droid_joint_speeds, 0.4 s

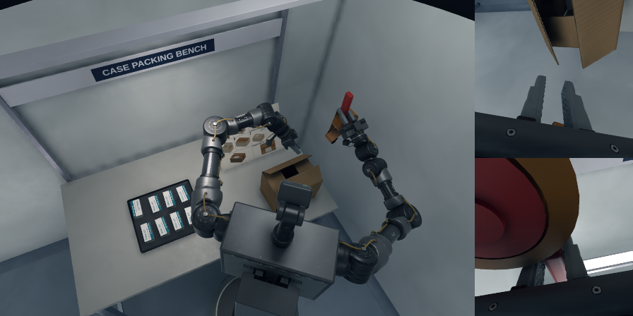R joints 61 37 -58 90 8 5 62, 735 -144 580, 65 66 37, -69 72 -8, 22. L joints 94 18 -93 76 -53 24 85, 617 2 377, -1 -64 -77, 95 24 -22, 22. Torso joints 855. Base. Camera -332 50 1649, 53 14 -83, 28 -96 2

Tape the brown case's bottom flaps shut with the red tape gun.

[-0.06, -0.01, 0.00, -0.01, 0.04, 0.04, -0.04, 1.00, 0.06, 0.02, -0.14, 0.16, 0.10, -0.12, -0.55, 0.18, 0.000, 0.000, 0.000, 0.002]
